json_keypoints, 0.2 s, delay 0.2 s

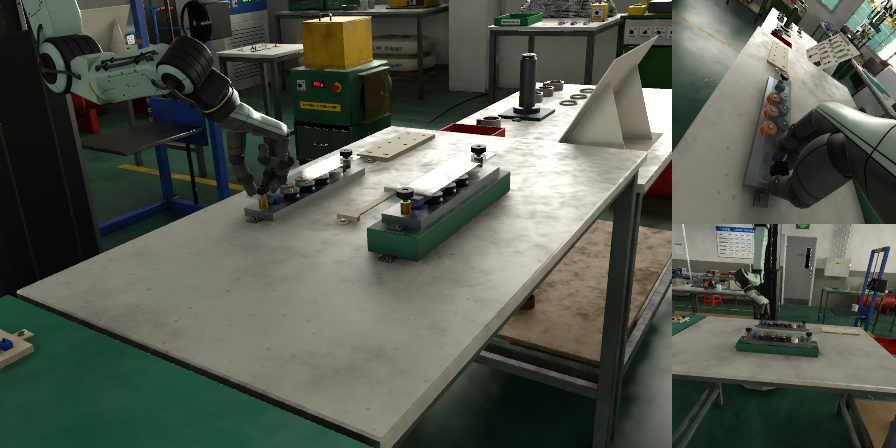R 543 131 63, 0 0 -100, 21 98 0, 18, tips 20 36 149, 31 73 150, 8 74 150, -13 50 69. Base. Camera 1419 -638 435, -63 69 -37, 75 65 -6
{"arm": {"points": [543.2, 130.8, 183.0, 538.9, 112.1, 63.1, 546.8, 149.1, 63.0], "thumb": [19.6, 36.3, 148.5], "index": [30.6, 72.7, 149.9], "middle": [8.5, 73.9, 150.2], "ring": [-13.4, 50.5, 68.6]}, "base": [0.0, 0.0, 0.000]}

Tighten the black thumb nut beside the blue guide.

{"arm": {"points": [543.0, 129.7, 183.0, 535.8, 121.5, 63.0, 551.1, 138.5, 63.1], "thumb": [20.8, 50.5, 144.4], "index": [30.0, 66.6, 147.5], "middle": [7.8, 65.1, 147.2], "ring": [-13.4, 51.4, 66.8]}, "base": [-0.2, 0.0, 0.000]}
